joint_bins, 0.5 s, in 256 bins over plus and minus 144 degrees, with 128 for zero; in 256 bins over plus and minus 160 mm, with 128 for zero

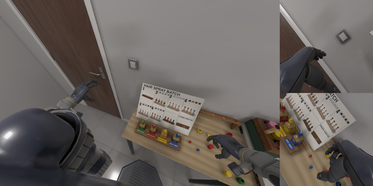R joints 92 98 -121 126 64 -24 20, 352 -270 191, 0 0 -100, 89 45 0, 40, tips 15 12 126, 17 85 128, 5 48 98, -10 40 66, -21 39 60. L joints 93 6 -17 114 77 -81 -58, 365 452 293, 71 1 -71, -71 -1 -71, 96, tips 15 12 123, 21 -106 124, 4 -106 125, -13 -107 122, -28 -104 102. Torso joints 731. Base. Camera 105 30 731, 62 26 -74, 39 -92 0

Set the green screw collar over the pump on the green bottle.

128 128 128 128 128 128 128 255 128 120 126 131 137 126 129 159 135 128 128 128 128 128 128 128 128 128 128 128 128 128 255 128 128 128 128 128 128 128 128 128 128 128 128 128 128 128 128 128 128 128
